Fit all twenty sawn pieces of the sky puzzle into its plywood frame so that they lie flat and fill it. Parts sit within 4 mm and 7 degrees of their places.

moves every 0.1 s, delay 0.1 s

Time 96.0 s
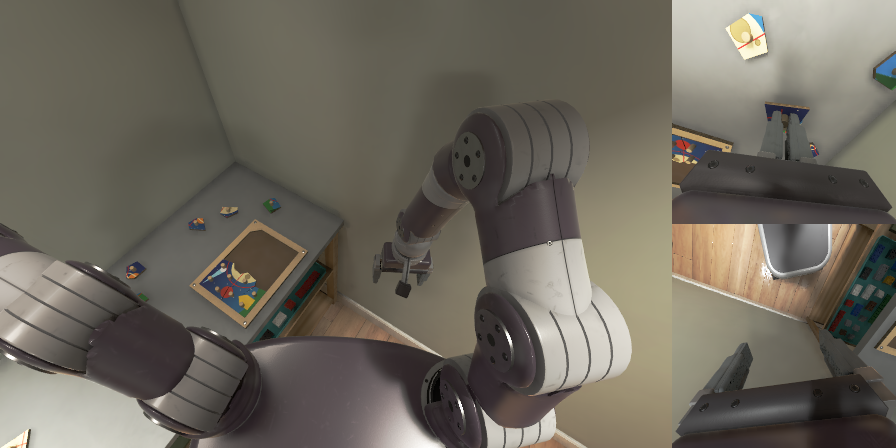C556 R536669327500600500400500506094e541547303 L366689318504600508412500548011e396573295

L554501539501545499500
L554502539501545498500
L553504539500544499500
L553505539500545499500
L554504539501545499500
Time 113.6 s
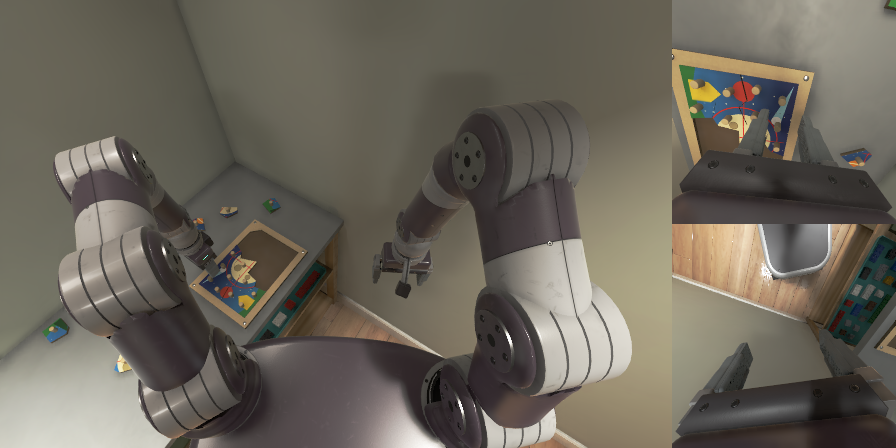C556 R536669326500600500400500506094e540546303 L404693343500600500415500552043e420572317

L441498476500481501500
L441502476499481501504
L442505477499482501500
L447506478500483501500
L453505480500484501500
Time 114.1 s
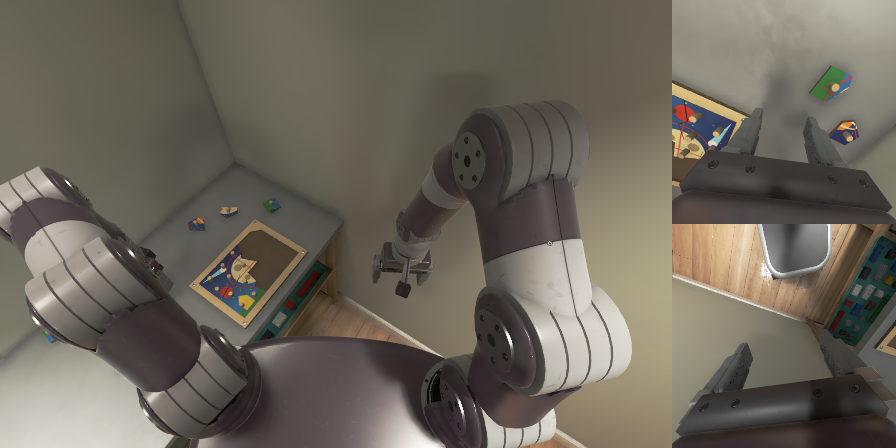C556 R536669327500600500400500506094e541546303 L373694331501600501402500521059e402578307

L461505484499487501500
L472506488499491501500
L482507493500495501500
L491505496500497501500
L497503498
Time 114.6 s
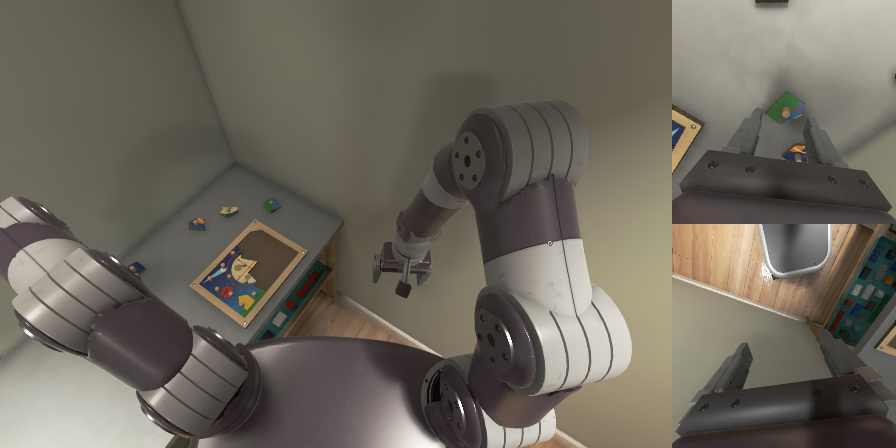C556 R536669327500600500400500506094e541547303 L360697326501600500400501506059e395584303

hold
hold
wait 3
L501499498
hold
hold
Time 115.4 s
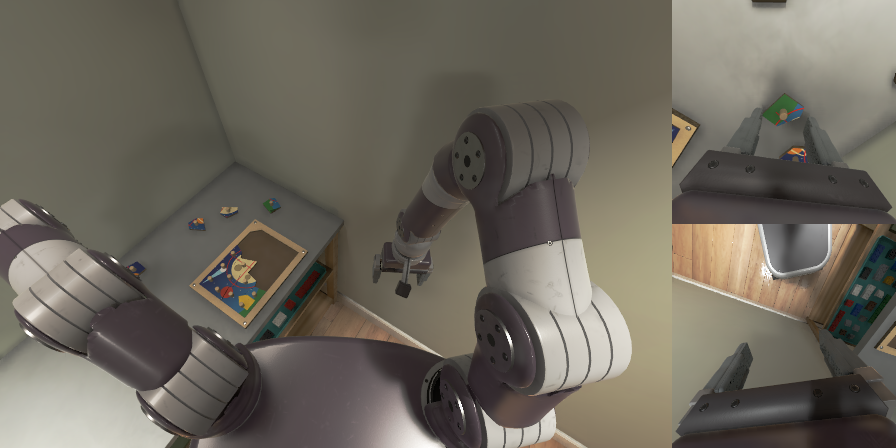C556 R536669327500600500400500506094e541547303 L359698325500600500400500505059e394585303

hold
L501500499500500500490
L501502499
L501504499500500500484
L501504499
L501504499501500500490
